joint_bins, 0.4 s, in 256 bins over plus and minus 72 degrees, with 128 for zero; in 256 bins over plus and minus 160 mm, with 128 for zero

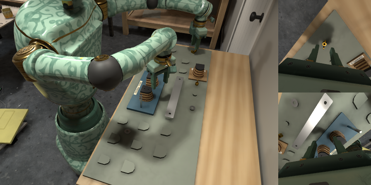R joints 117 15 -101 93 -106 99 -97, 493 -26 102, 0 0 -100, -61 -79 0, 55. L joints 97 50 -82 70 124 -115 89, 598 391 62, 0 0 -100, 52 -85 0, 37. Torso joints 241. Base. Camera 613 -673 686, -22 68 -70, 95 31 0

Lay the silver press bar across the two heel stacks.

126 122 128 113 127 130 147 117 128 128 128 128 128 128 128 85 128 128 128 128
